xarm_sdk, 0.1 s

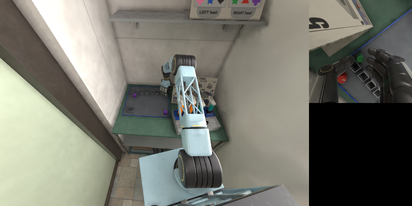R 853 -145 58, -16 -6 -98, -56 83 4, 33, tips 0 -29 175, 30 28 178, 0 27 178, -30 27 178. Base. Camera 15 186 952, 62 -14 -77, -22 -98 0
arm.set_servo_cartesian([852.9, -145.5, 57.9, 177.4, -9.7, -145.7])
arm.set_gripper_position(186)
arm.move_thumb(0.0, -29.3, 175.4)
arm.move_index(30.3, 27.7, 177.8)
arm.move_middle(0.0, 27.3, 178.2)
arm.move_ring(-30.3, 27.4, 177.8)
base.move(0.0, 0.0, 0.0)

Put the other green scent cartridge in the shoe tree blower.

arm.set_servo_cartesian([852.8, -146.6, 52.1, 177.4, -9.7, -145.7])
arm.set_gripper_position(187)
arm.move_thumb(0.0, -29.0, 175.2)
arm.move_index(30.3, 28.2, 177.8)
arm.move_middle(0.0, 27.4, 178.1)
arm.move_ring(-30.3, 27.9, 177.9)
base.move(-0.1, 0.0, 0.0)
